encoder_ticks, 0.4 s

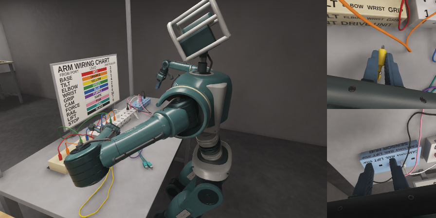R joints 60 88 -54 84 90 -76 -4, 446 -581 193, 35 0 -94, 0 100 0, 30. L joints 73 59 -98 124 37 -47 -110, 455 152 66, 55 -34 -77, -30 -93 19, 12. Torso joints 403. Base. Camera -63 753 598, 30 -87 -39, -94 -33 3
2734,3051,1436,3005,3074,1180,1997,30,2873,2720,932,3464,2471,1509,801,12,403,0,0,2048

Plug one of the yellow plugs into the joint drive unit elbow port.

2734,3051,1436,3005,3073,1180,1997,30,2772,2791,1026,3581,2390,1412,1200,0,403,0,0,2048
